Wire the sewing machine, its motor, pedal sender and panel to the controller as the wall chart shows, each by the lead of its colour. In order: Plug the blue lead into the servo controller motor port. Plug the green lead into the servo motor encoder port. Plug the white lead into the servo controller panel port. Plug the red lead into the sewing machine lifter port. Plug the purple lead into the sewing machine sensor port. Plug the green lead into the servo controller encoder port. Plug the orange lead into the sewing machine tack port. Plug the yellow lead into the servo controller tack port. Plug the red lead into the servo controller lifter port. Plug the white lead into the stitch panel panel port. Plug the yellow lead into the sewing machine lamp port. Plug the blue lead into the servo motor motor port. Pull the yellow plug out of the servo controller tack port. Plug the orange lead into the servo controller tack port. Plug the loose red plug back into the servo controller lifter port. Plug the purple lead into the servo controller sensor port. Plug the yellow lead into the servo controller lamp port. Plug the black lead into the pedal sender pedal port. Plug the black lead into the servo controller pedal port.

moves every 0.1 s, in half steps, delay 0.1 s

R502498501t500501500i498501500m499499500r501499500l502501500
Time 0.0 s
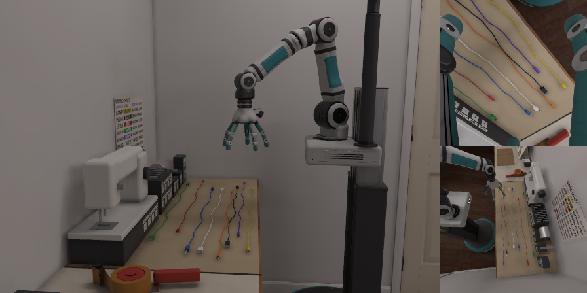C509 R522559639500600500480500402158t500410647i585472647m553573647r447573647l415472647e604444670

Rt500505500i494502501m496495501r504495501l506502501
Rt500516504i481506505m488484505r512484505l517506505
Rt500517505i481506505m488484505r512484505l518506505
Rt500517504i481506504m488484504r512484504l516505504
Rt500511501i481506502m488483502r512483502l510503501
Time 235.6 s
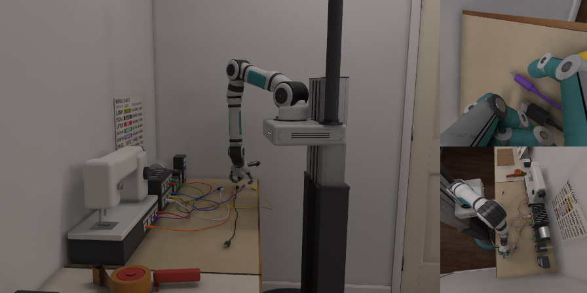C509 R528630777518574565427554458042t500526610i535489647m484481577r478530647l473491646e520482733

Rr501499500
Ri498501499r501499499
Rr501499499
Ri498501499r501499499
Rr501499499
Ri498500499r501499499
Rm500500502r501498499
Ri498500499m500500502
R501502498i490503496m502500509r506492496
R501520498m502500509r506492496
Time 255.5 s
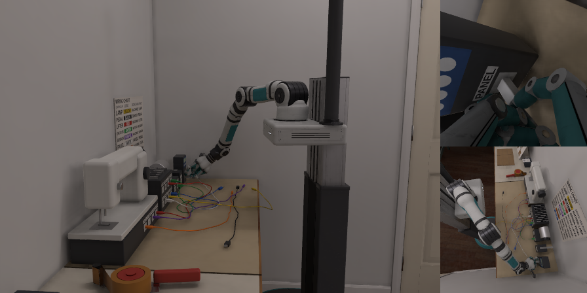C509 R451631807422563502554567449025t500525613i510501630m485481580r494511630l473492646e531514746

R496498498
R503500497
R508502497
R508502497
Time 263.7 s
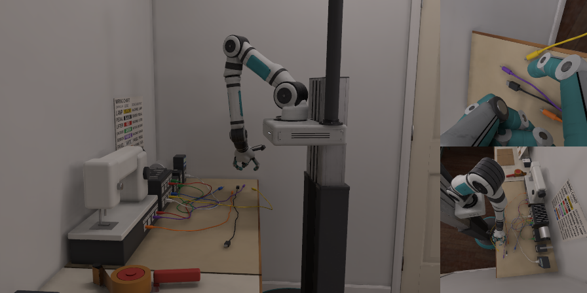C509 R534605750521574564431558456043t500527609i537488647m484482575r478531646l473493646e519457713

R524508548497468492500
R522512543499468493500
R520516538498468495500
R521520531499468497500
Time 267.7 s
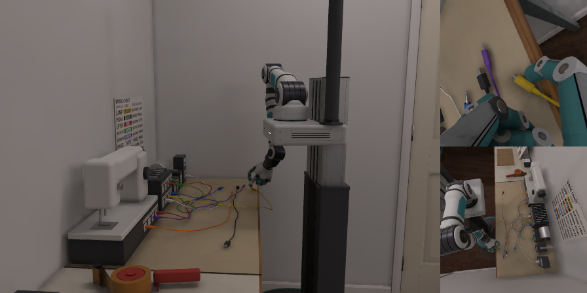C509 R544630760464574556482554418040t500527609i531490645m484482574r480527645l473492646e564486753

R502542496500492500500i490503496m502500509r506492496
R503540497500494500500i491503495m502500509r506492495
R503526497500496500500i491503495m502500509r506492495
R502516496i491503494m502500509r506492494
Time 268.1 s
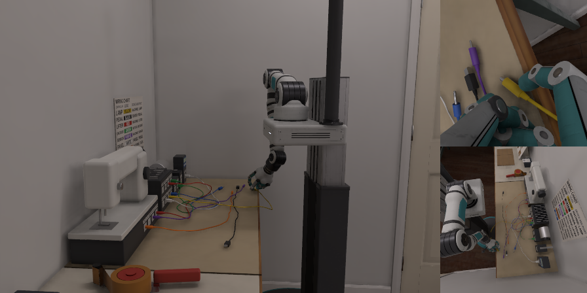C509 R545637760462574555485554417031t500526610i518494639m484481577r488516639l473492646e567494755

R499512497500498500500i491503494m502500509r505493494
R499508497i492503494r505493494
R501506498i492503494m502500510r505493494
R500504500i492503493r505494493
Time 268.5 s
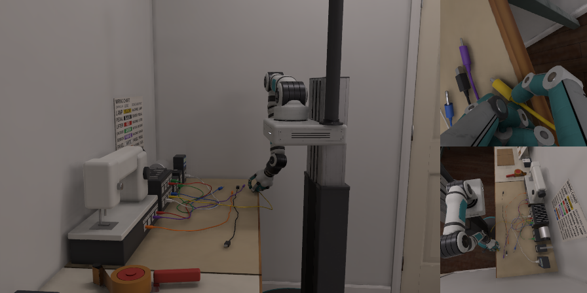C509 R545640759461574554486554417025t500526611i509497633m484481577r493509633l473492646e567496755

Ri493503493r506494493
R498496499i493504493
R499490497
R499482497
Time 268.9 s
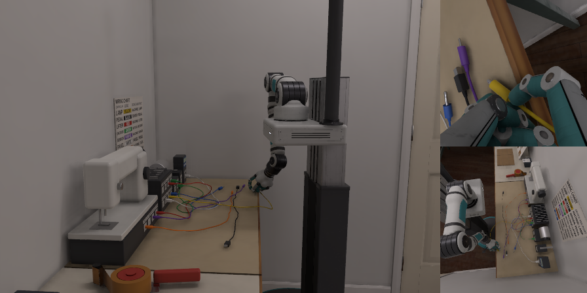C509 R545640760461575554486554417024t500526612i507496631m484480578r493506631l473492646e567496755

R501478498
R500474500
R499474497
R498482499
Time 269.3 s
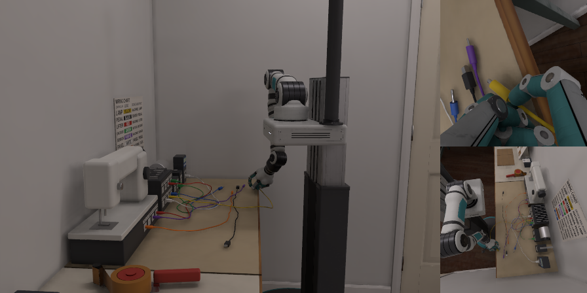C509 R545635760461574555486554417024t500526611i507496631m484480578r493506631l473492646e567490754

hold
hold
hold
R499478502m503502513
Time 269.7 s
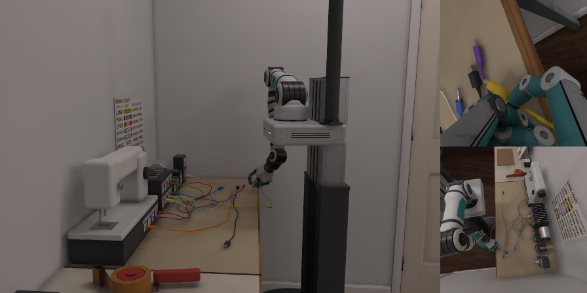C509 R545634760461574554486554417024t500525612i507496631m484480578r493506631l473492646e567490754

R493456506501498498500
R476440509502494495500m503502513
R453438512501490492500m504502513
R426450508503486488500
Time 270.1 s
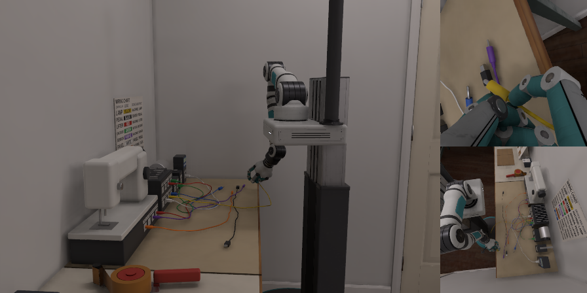C509 R543626761462575554489555417024t500525612i507496631m484480579r493506631l473492646e564481751

R404466503504482486500
R395478490504482486500
R394482481503482488500
R395488470504484491500
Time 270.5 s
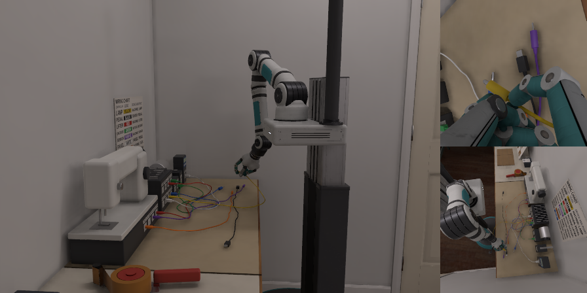C509 R521618761463577551506557418024t500525612i507496631m484480579r493506631l473492646e538468737

R395492460503484493500
R396492453502484495500
R402490449502484496500
R405490442500486496500
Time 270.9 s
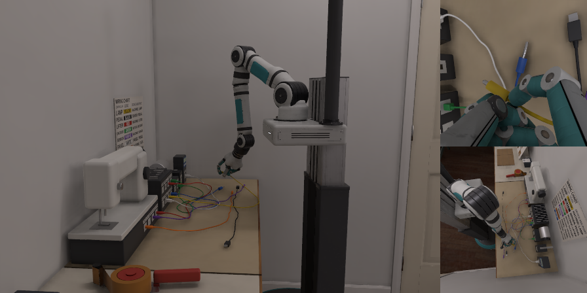C509 R501617754461578549517558420024t500525612i507496631m484480579r493506631l473492646e523466726

R410492433500486496500
R416496427499486497500
R424498424498486499500
R429498420498488499500
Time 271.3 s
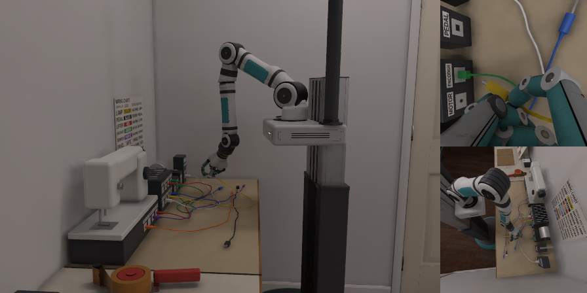C509 R479616738459580544528557423024t500525613i507496631m484480579r493506631l473492646e508464707

R431498414498488499500
R434498409498488499500
R439498407496488498500
R446498406496488498500
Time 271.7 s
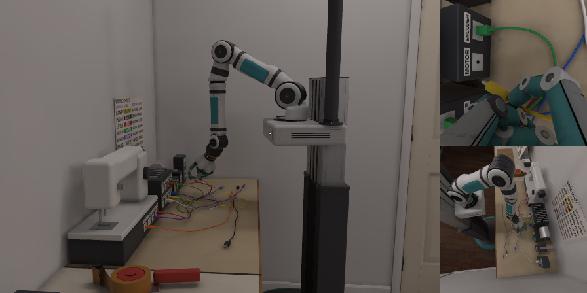C509 R465616720456581540535556425023t500525612i507496631m484481579r493506631l473492646e501464690

R453500404496488500500
R459500401496488500500
R463498398496488500500
R467498398495488498500
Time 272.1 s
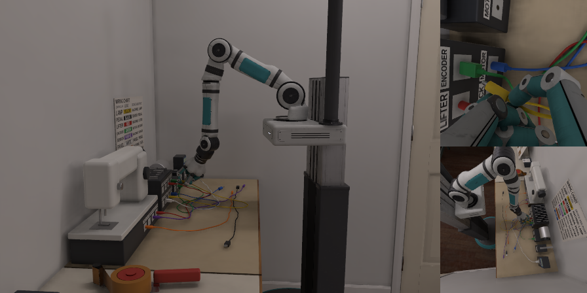C509 R454616699453582534542554427023t500525612i507496631m484480579r493506631l474491646e498464674

R470502397495488498500
R475502390494486499500m503503514l488508503
R486506390494488499500l495503502
R489506392494488499500l499500501
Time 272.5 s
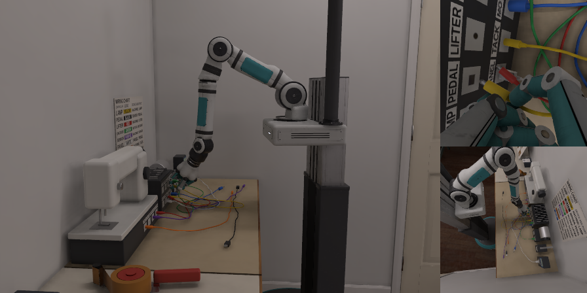C509 R449616679452583528548551428023t500525613i507497631m484480579r494506631l473492646e497464663

R494506392492488499500
R498506392492488499500
R504510394493490497500
R508510394493490497500
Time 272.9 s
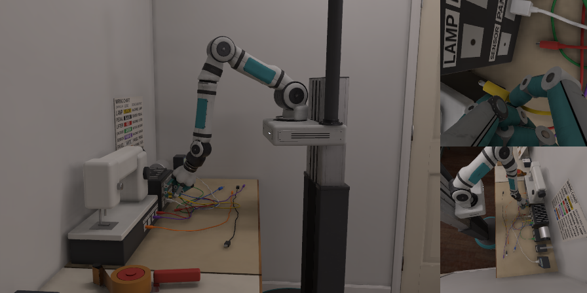C509 R447618655451585520554547430023t500525612i507497631m484481580r494506631l472492647e499465648

R511508393493488497500
R513510392492488499500
R512514396492488499500
R507520402493490497500
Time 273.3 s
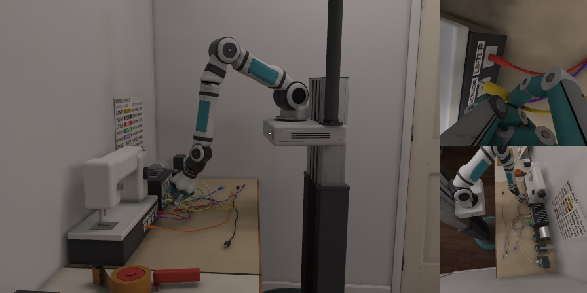C509 R449621628451587511561543433023t500525613i507497631m484481580r494506631l472492647e503469632

R501524415493492497500
R487530441495494498500
R473534468496494498500
R472528490
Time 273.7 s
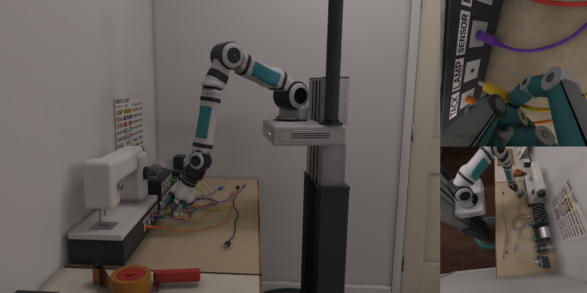C509 R447628612453588505565539435023t500525613i507496631m484481579r494506631l472492647e503476626

R478516501
R488506503
R498500504
hold
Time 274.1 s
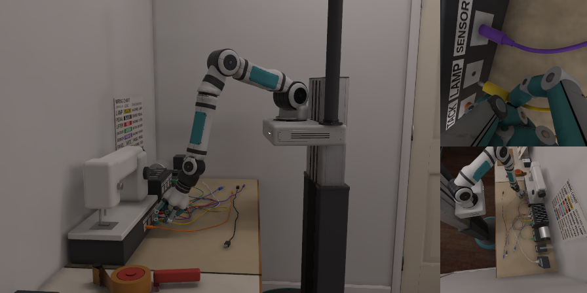C509 R443631612453588504566538436023t500525612i507496631m484481580r494506631l472492647e501480626

hold
R501498503
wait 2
R503498503
hold
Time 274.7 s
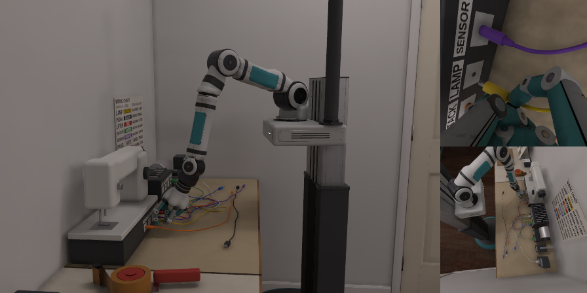C509 R443631612453588504566538435023t500525613i507496631m484481580r494506631l472492647e501479626

hold
R501496503
hold
R499500502499500497500
R497506503498498495500
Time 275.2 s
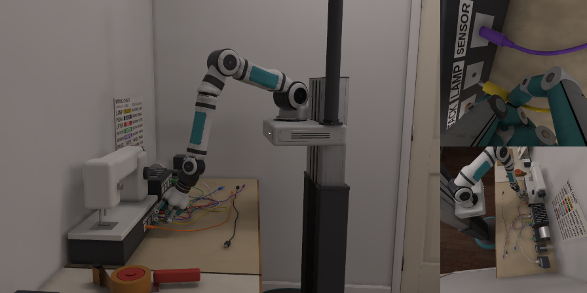C509 R443631612453588504566538435023t500525613i507496631m484481580r494506631l472492647e501479627

R492508503497498492500
R492508503496496494500
R497506503497496497500
hold
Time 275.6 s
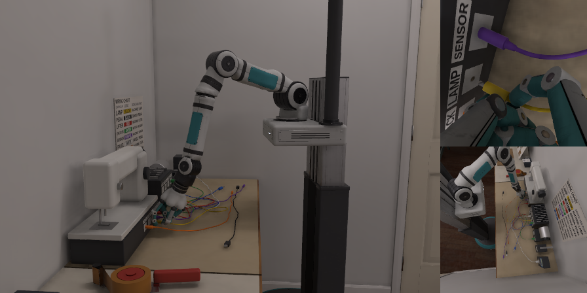C509 R441633612457590502569534436023t500525613i507496631m484481580r494506631l472492647e499481628

hold
R502498501
hold
hold
hold
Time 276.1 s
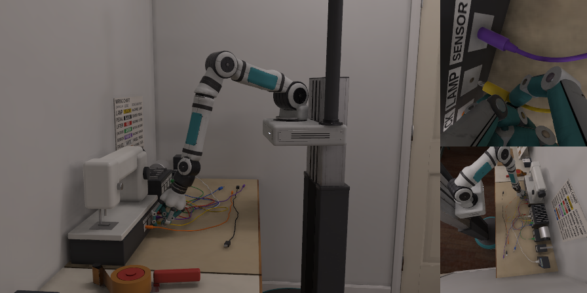C509 R441634612457591501570533436023t500525613i507496631m484481580r494506631l472492647e499481628

R507502503
R514504502
R517504501
R515502500
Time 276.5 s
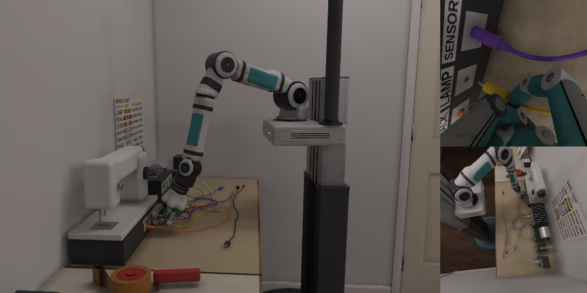C509 R443634612458591501570533436023t500525613i507496631m484481580r494506631l472492647e499481628

R514502502
R517500501
R520500500
R521498498
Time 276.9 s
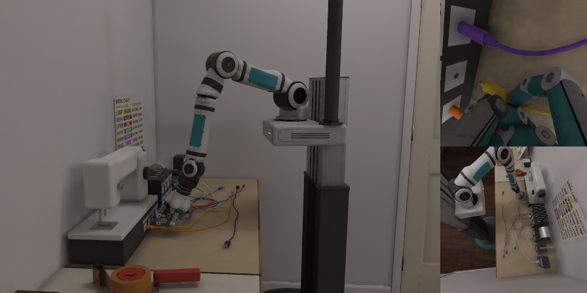C509 R446635612457590501570533436023t500525613i507496631m484481580r494506631l472492647e500481627

R515498500
hold
hold
hold
R495496502500502500500
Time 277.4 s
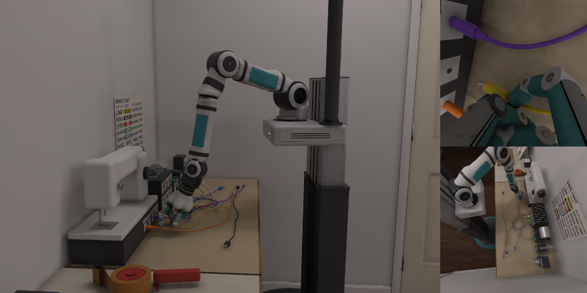C509 R448635612457590501570533436022t500525613i507496631m484481580r494506631l472492647e500481626

R487492501501504498500
R483490499501504498500
R484490502500504500500
R488492503499504502500
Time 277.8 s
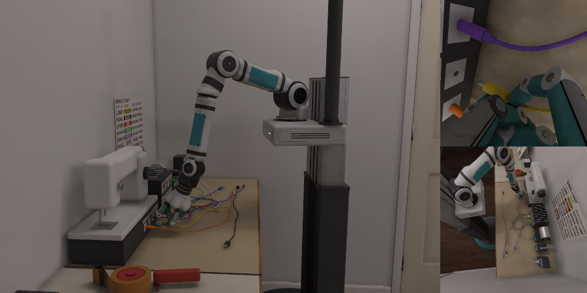C509 R445634611458591502569533435022t500525613i507496631m484481581r494506631l472492647e500481627

R489492504
R492494503499502502500
hold
hold
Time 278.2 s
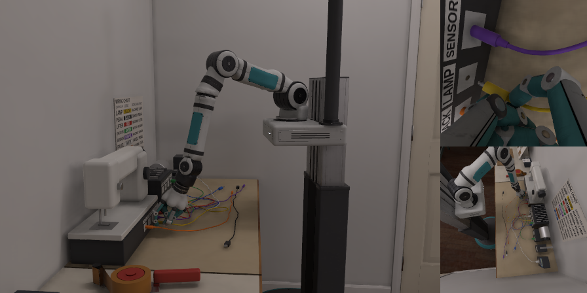C509 R443633612458591503567533434022t500525614i507496631m484481580r494506631l472492647e500480627

hold
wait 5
R508498501
R513500499
R515500500
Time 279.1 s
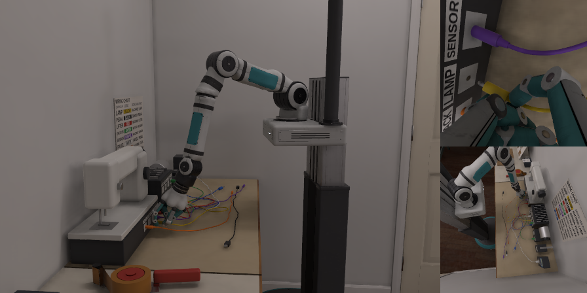C509 R443633612457590503567534434022t500524614i507496631m484481580r494506631l472492647e500480627

R517502501
R519500502
R520500500
R520498500
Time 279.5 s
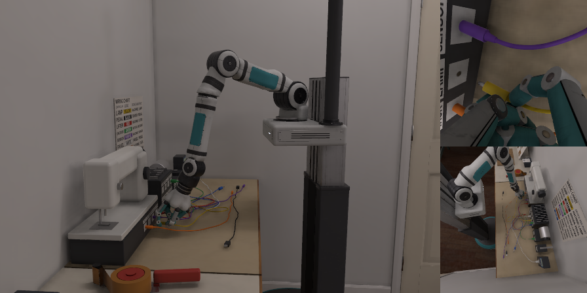C509 R447634611457590503567534433022t500525613i507496631m484482581r494506631l472492647e501480626

R522498501
hold
hold
hold
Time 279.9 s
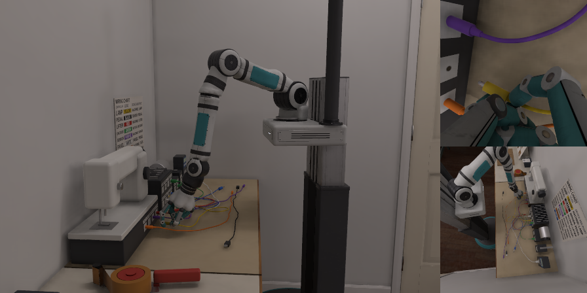C509 R449634611457590503567534433022t500524614i507496631m484481581r494506631l472492647e502479625

hold
R492496503
R483496503
R479494504
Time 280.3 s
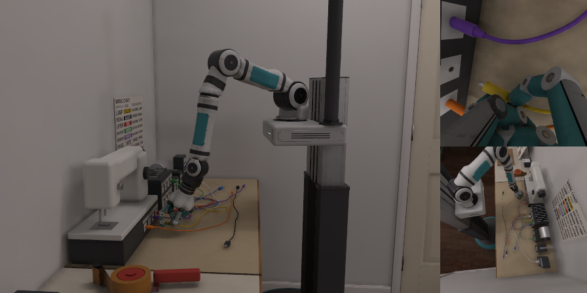C509 R447634611457590503567534433022t500524613i507496631m484482581r494506631l472492647e501480626

R481494503
R481494503500502500500
R484496506
R491498505499500502500
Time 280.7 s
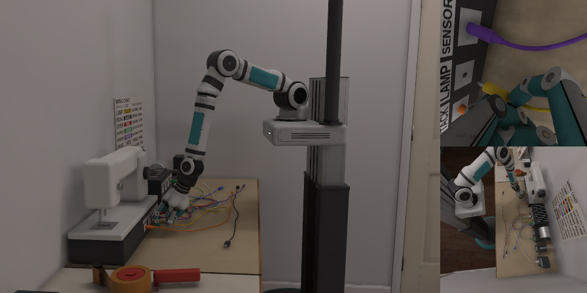C509 R443633612458590503566534433022t500524614i507496631m484481581r494506631l472492647e500480627

hold
hold
hold
hold
hold
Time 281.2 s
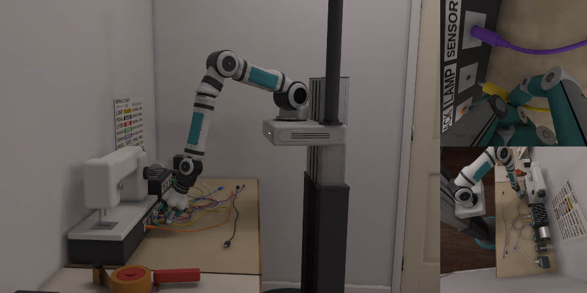C509 R443633612457590503566534433022t500525613i507496631m484482581r494506631l472492647e500480627

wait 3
R507498503
R513500501
R515502500
R518502499
R517500501
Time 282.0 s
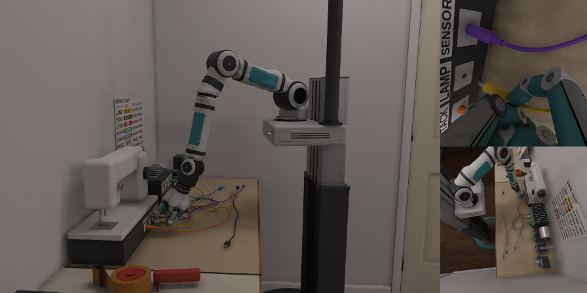C509 R445633611457590503566534433022t500524613i507496631m484482581r494506631l472492647e501480626

R517498501
R520498500
R520498500
R513498499
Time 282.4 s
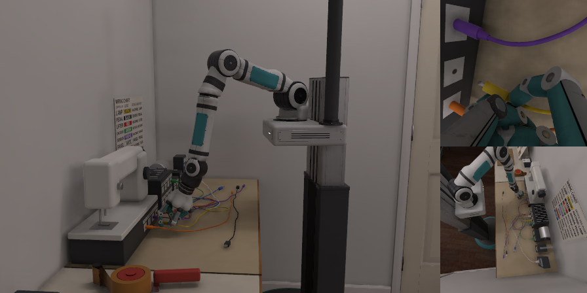C509 R449634611457590503566534433022t500524613i507496631m484482581r494506631l472492647e502480625

hold
hold
hold
R492496503
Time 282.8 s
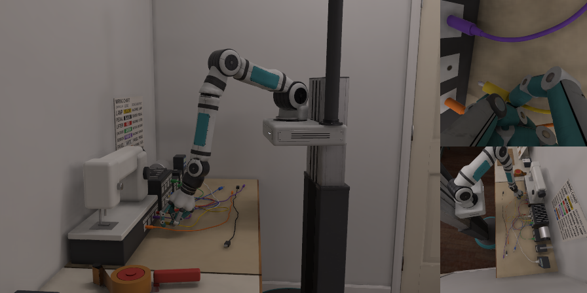C509 R449634611457590503566534433022t500524613i507496631m484482581r494506631l472492647e502479625

R482494505501502498500
R478494505
R480494504
R482494505
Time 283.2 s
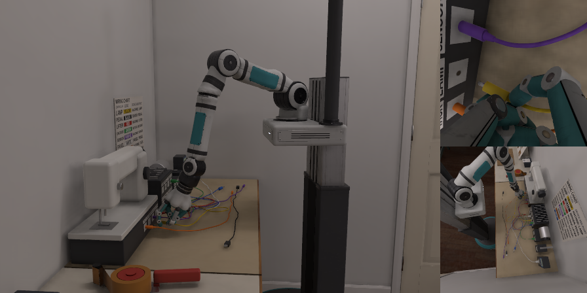C509 R445633611458591504566533433022t500524613i507496631m484482581r494506631l472492647e501480626

R483496508499500502500
R490498507
hold
hold
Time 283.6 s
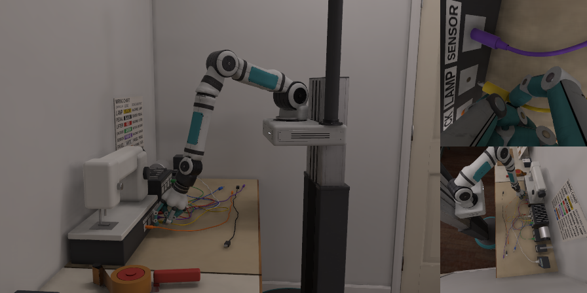C509 R443633612457590504566534432022t500524614i507496631m484482581r494506631l472492647e500480627

hold
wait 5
R506498501
R513500499
R518502499
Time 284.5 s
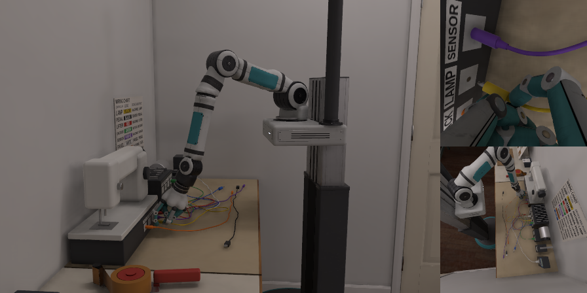C509 R443633612457590504566534432022t500524614i507496631m484482581r494506631l472492647e500480627

R518504499
R518502499
R518500499
R519498497
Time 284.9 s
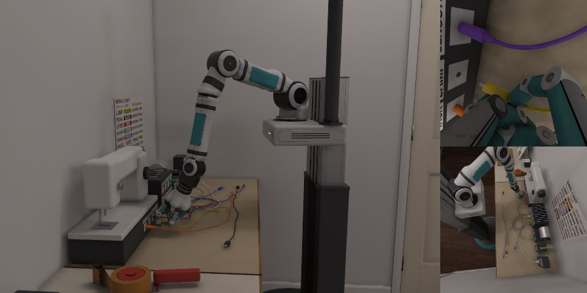C509 R447634611457590504566534432022t500524613i507496631m484482582r494506631l472492647e501480625

R521500498
hold
R505498502
hold
